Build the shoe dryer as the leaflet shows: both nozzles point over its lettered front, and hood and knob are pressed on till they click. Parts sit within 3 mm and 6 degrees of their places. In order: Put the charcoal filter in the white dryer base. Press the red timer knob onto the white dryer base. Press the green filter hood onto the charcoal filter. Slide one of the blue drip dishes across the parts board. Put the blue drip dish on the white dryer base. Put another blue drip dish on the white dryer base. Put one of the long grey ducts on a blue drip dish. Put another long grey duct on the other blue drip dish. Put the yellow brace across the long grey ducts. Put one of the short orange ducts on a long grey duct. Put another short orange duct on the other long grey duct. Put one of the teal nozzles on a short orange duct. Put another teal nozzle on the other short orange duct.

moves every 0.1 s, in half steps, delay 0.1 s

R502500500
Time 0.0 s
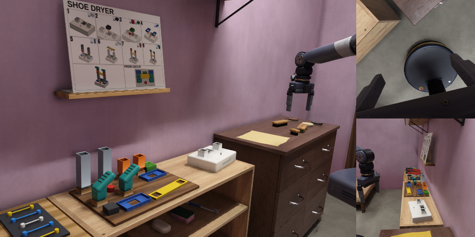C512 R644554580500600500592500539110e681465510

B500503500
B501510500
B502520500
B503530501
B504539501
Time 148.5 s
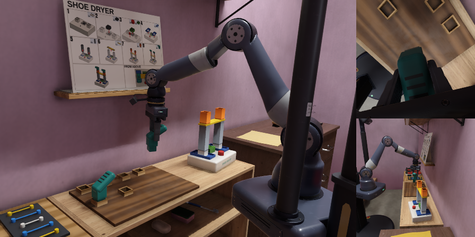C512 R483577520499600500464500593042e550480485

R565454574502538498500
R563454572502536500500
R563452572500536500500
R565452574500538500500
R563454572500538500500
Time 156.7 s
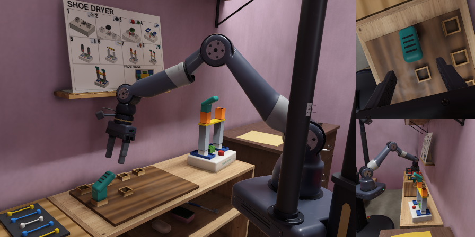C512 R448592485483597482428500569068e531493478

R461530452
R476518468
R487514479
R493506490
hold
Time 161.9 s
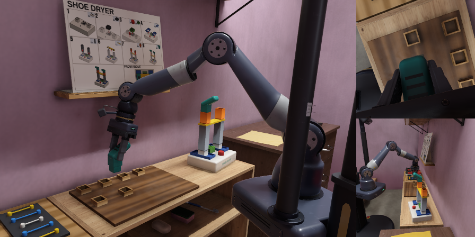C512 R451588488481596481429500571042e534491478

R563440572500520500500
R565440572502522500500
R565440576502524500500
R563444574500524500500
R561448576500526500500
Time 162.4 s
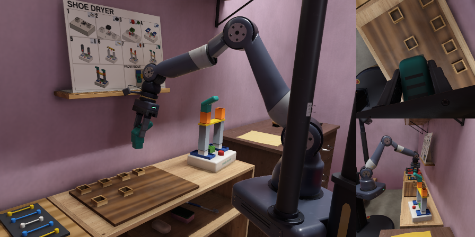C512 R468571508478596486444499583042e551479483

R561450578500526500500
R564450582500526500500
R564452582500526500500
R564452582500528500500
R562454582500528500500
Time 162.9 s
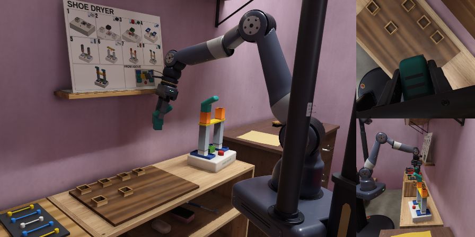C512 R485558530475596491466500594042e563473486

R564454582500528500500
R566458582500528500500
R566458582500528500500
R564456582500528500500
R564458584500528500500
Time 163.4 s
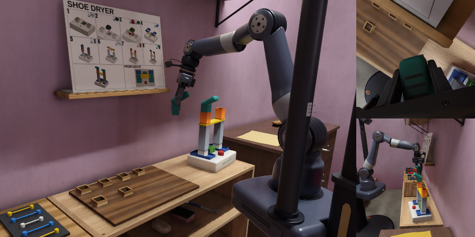C512 R502547552473596497492500600042e572472491

R564460586500528500500
R564462586500528500500
R564464584502528500500
R568470582502528502500
R574476581500526500500
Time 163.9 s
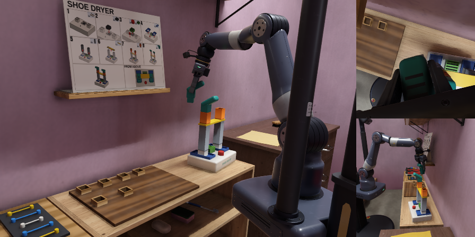C512 R519536575473596504518501598042e576474499

R576484581500524500500
R580494583500526500500
R583508579500526500500
R585518571502522498500
R580528561502520496500
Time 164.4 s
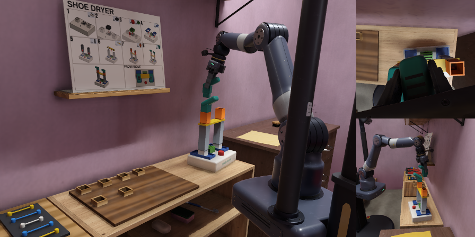C512 R540534597474596510541501591042e581480511

R576532555502520496500
R561536542500518498500
R542534527500516498500
R521528511
R506518502502504500500
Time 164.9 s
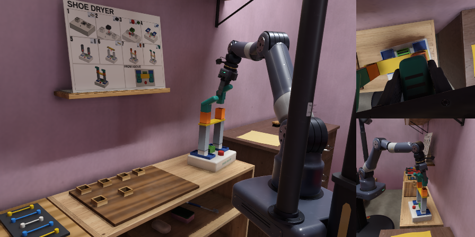C512 R557543611479597514556500583042e586485519

R500506498
R500500498500500500500
hold
hold
hold
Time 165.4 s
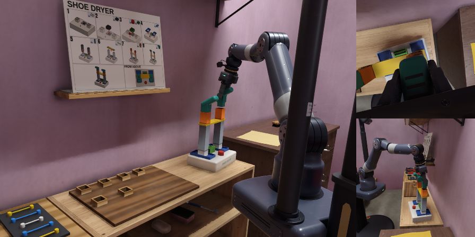C512 R558546611479597515558500582042e586485519

hold
R500498496
hold
R500496496
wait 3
R502504498
R500510500
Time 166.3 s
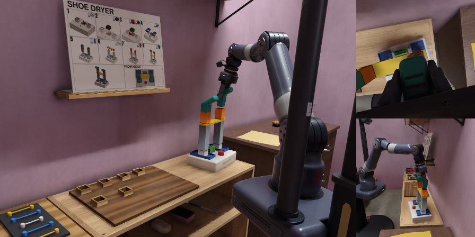C512 R558546611479597515558500582042e586485519

R500512500
R500510498
R500512498
R500516498
R502518498
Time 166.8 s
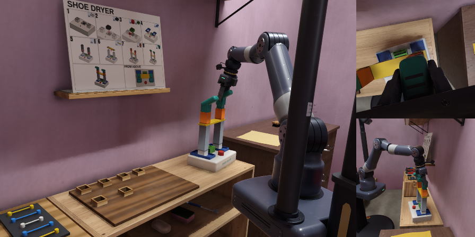C512 R557550611479597515558500582042e586485519

R502516498
R502514498
R500510498
R500504498
hold
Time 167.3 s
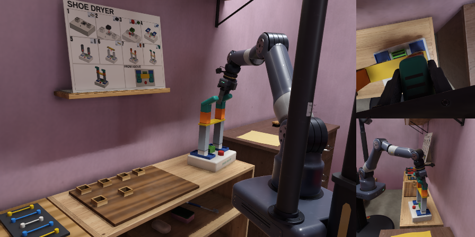C512 R557554611479597515558499582042e586486520

hold
R500504498500500500526
hold
R502502500
hold
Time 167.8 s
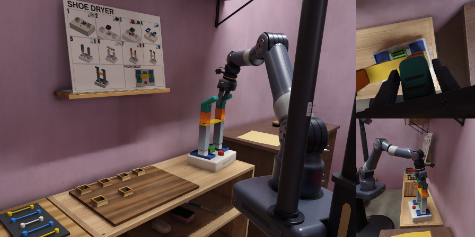C512 R557555611480597515558499582060e586486520

R502498498
hold
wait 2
R502490498
R500474498
R500456500
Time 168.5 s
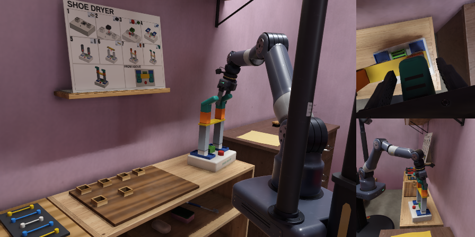C512 R557554611479597515558499582068e586486520

R502442498
R504434496
R506428494
R509434481
R514444465
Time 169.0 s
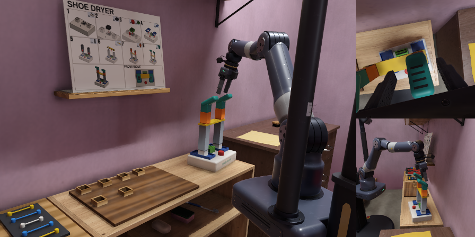C512 R557539611479597516558499582068e586485519

R518456445
R521478422
R520498408
R518514405
R516520415
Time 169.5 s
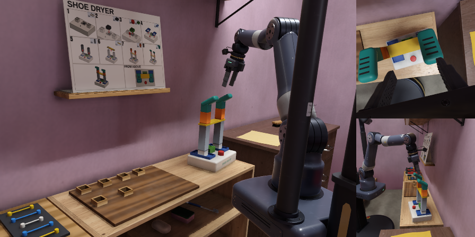C512 R562531595479597516558499582068e590473502

R517520431
R517518451
R512514469
R507508484
R504504494
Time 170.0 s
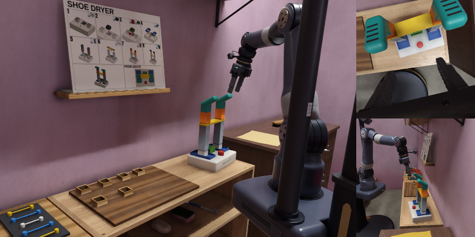C512 R566536578479597516558499582068e593466487

hold
hold
hold
hold
hold
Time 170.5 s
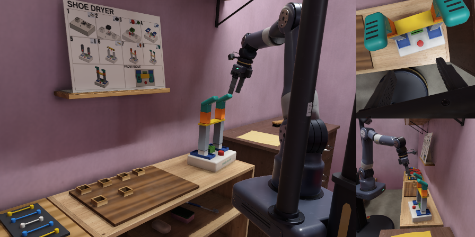C512 R566537577479597516558499582068e593466486

R502500500
hold
hold
hold
hold
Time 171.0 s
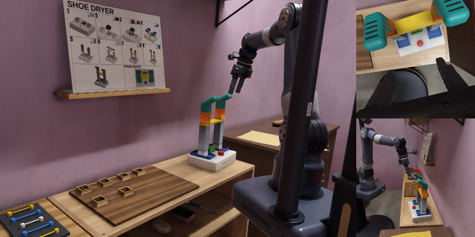C512 R566537578479597515558499582068e593466486

done
